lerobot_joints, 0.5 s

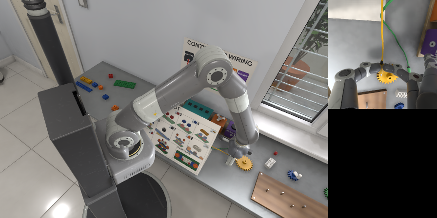R joints 21 42 -6 109 19 29 -80, 564 -208 50, 15 6 -99, 90 39 16, 3, tips 0 -16 158, 30 113 166, 0 11 160, -30 117 163. Torso joints 732. Base. Camera -70 -451 992, 39 56 -73, 85 -52 5
{"j1.pos": 21.1, "j2.pos": 42.4, "j3.pos": -5.9, "j4.pos": 108.7, "j5.pos": 18.9, "j6.pos": 29.1, "j7.pos": -79.7, "grip.pos": 2, "thumb_x.pos": 0.0, "thumb_y.pos": -16.0, "thumb_z.pos": 157.9, "index_x.pos": 30.3, "index_y.pos": 113.0, "index_z.pos": 166.1, "middle_x.pos": 0.0, "middle_y.pos": 10.7, "middle_z.pos": 160.3, "ring_x.pos": -30.3, "ring_y.pos": 117.1, "ring_z.pos": 163.2, "t1.pos": 731.8, "forward.pos": 0.0, "left.pos": 0.0, "turn_left.pos": 0.0}

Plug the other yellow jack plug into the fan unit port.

{"j1.pos": 42.2, "j2.pos": 44.3, "j3.pos": 13.1, "j4.pos": 104.4, "j5.pos": 15.0, "j6.pos": 37.7, "j7.pos": -114.9, "grip.pos": 0, "thumb_x.pos": 0.0, "thumb_y.pos": -7.4, "thumb_z.pos": 153.3, "index_x.pos": 30.3, "index_y.pos": 111.7, "index_z.pos": 166.5, "middle_x.pos": 0.0, "middle_y.pos": -3.7, "middle_z.pos": 151.8, "ring_x.pos": -30.3, "ring_y.pos": 112.6, "ring_z.pos": 166.7, "t1.pos": 732.3, "forward.pos": 0.1, "left.pos": 0.1, "turn_left.pos": 0.0}
